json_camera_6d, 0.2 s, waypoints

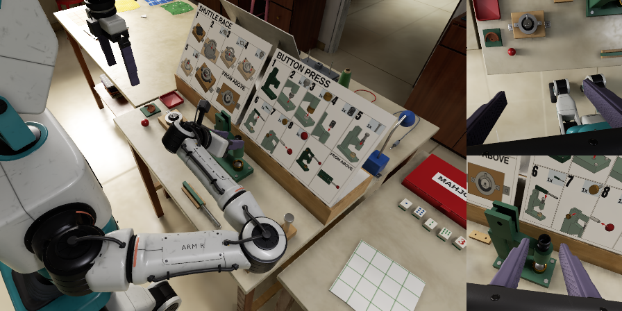R -3 -48 908, 47 -3 88, 78 47 -41, 50. L -325 -249 870, 0 66 75, 67 55 -49, 128. Base. Camera 833, 0 -66 -75
{"right": {"position": [-0.003, -0.048, 0.908], "rotation": [0.402, -0.883, -0.244, 0.783, 0.469, -0.408], "gripper": 0.050}, "left": {"position": [-0.325, -0.249, 0.870], "rotation": [0.738, -0.508, 0.444, 0.674, 0.555, -0.487], "gripper": 0.128}, "base": [0.000, 0.000, 0.000]}

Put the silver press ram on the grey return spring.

{"right": {"position": [-0.009, -0.044, 0.898], "rotation": [0.404, -0.882, -0.243, 0.783, 0.471, -0.407], "gripper": 0.050}, "left": {"position": [-0.325, -0.249, 0.870], "rotation": [0.738, -0.508, 0.444, 0.674, 0.555, -0.487], "gripper": 0.128}, "base": [0.000, 0.000, 0.000]}
